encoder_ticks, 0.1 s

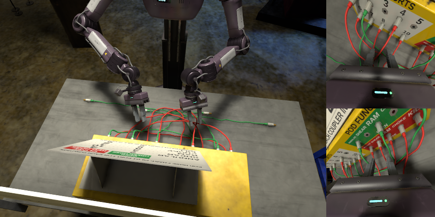R joints 35 41 -61 100 -22 -42 -64, 579 -80 153, 66 27 -70, -19 -84 -51, 31. L joints 20 24 -33 100 -27 -84 -96, 566 168 163, 51 22 -83, 40 -92 0, 31. Torso joints 869. Base. Camera 1022 103 956, -54 -9 -84, -15 99 -1
2449,2514,1355,3188,1797,1569,1324,31,2272,2322,1678,3185,1737,1096,956,31,869,0,0,2048

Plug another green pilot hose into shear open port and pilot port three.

2433,2536,1362,3241,1753,1443,1371,31,2257,2339,1636,3206,1782,1056,1021,31,869,0,0,2048
